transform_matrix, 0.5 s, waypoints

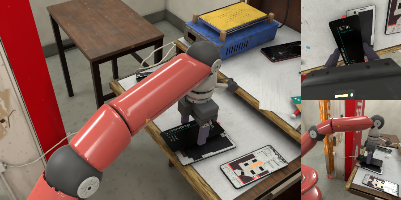R 654 126 36, -1 -1 -100, -10 -99 1, 72. Camera 264 -279 649, 39 62 -68, 84 -54 0
matrix: 0.995 -0.103 -0.010 0.654 -0.103 -0.995 -0.006 0.126 -0.009 0.007 -1.000 0.036; gripper: 0.072

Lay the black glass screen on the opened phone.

matrix: 0.990 -0.139 -0.009 0.659 -0.139 -0.990 -0.005 0.101 -0.008 0.006 -1.000 0.034; gripper: 0.069
